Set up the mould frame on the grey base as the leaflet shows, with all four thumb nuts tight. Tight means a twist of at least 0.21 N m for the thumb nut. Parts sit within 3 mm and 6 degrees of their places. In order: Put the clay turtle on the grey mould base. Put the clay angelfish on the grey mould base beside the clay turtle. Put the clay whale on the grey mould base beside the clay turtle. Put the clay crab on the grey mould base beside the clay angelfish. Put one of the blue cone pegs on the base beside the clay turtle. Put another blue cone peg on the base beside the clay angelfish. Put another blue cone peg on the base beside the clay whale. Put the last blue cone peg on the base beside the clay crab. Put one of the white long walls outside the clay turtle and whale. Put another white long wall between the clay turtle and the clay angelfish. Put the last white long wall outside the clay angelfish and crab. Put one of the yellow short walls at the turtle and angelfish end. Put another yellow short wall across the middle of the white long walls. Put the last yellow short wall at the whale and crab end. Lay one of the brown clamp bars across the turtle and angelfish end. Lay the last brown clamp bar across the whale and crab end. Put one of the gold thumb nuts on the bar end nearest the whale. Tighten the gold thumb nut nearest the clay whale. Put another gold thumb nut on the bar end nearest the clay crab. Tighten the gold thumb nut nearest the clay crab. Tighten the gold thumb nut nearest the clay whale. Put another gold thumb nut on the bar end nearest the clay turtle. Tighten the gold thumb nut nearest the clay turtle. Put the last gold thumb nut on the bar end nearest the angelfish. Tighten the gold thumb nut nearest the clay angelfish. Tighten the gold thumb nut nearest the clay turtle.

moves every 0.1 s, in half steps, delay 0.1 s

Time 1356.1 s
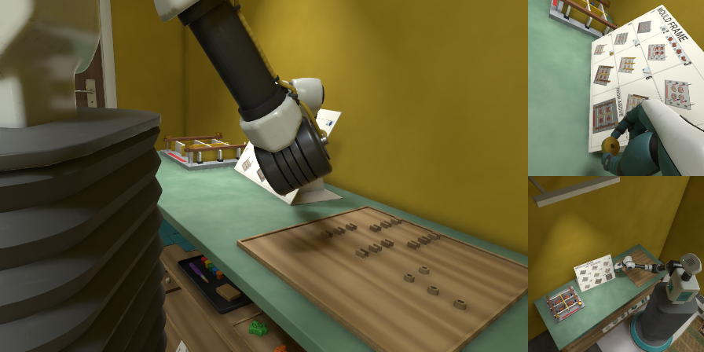C516 R520561484500600500501500600011t517528624i516565625m507545563r490543556l478541551e510533384

B525519501
B529522502
B532525502
B536527502
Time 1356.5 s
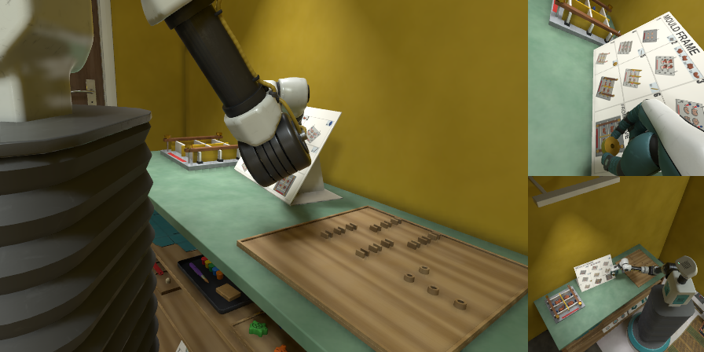C516 R511561496500600500501500600011t517528624i516565625m507545563r490543556l478541551e501533396

B539530502
B542532503
B545535503
B548536503
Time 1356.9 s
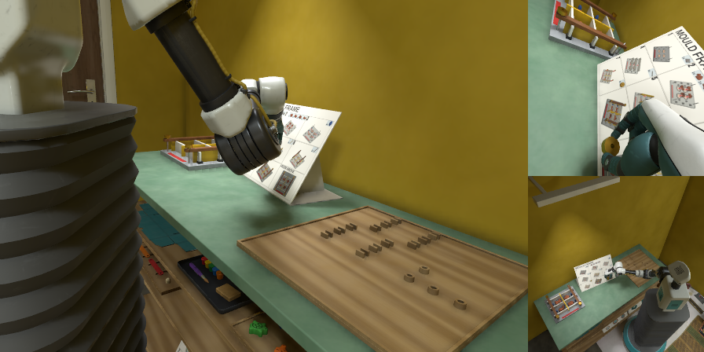C516 R498562513500600500500500600011t517528624i516565625m507545563r490543556l478541551e488533414

B550538503
B552540503
B553541503
B555542503
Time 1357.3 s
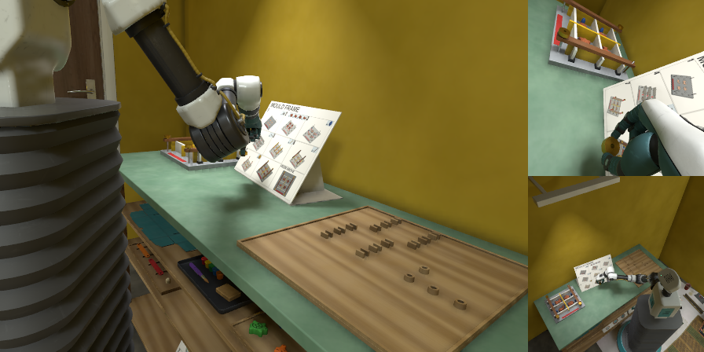C516 R479562538500600500499500600011t517528624i516565625m507545563r490543556l478541551e472533437

B555542503
B556542503
R500500498 B557543503
B557543503
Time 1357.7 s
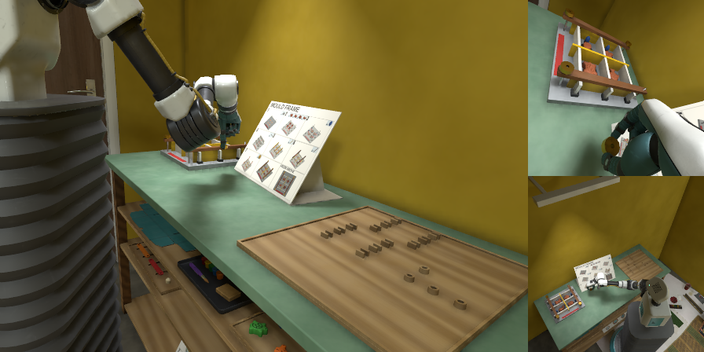C516 R463562559500600500499500600011t517528624i516565625m507545563r490543556l478541551e454533460

B557543503
B555542503
B553541503
B552541504
